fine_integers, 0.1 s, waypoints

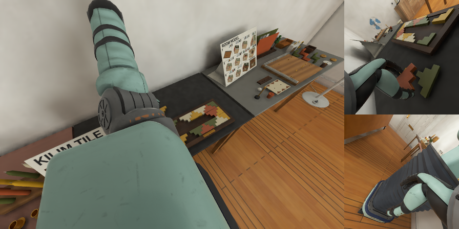R 253 -232 65, 0 0 -100, -98 22 0, 65, tips 13 1 105, 18 78 105, 3 78 105. L 94 537 66, -1 0 -100, -100 10 1, 47, tips 13 -9 105, 17 -68 105, 3 -68 105. Base. Head 66 54. Camera 49 68 635, 19 54 -82, 91 -41 -5
25283,-23151,6475,-19626,24506,-62,6476,1284,59,10478,1779,7799,10533,329,7791,10524,9414,53733,6569,21108,-23241,-115,4681,1296,-857,10461,1696,-6785,10509,348,-6812,10501,0,0,0,11514,9437

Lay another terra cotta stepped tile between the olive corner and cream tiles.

25278,-23157,6472,-19576,24597,42,6445,1292,70,10481,1771,7774,10520,335,7813,10525,12779,49120,6986,14953,-27554,-31,3185,1561,-4190,9578,1670,-4607,10021,336,-5559,10214,-15,17,-7,11465,9439
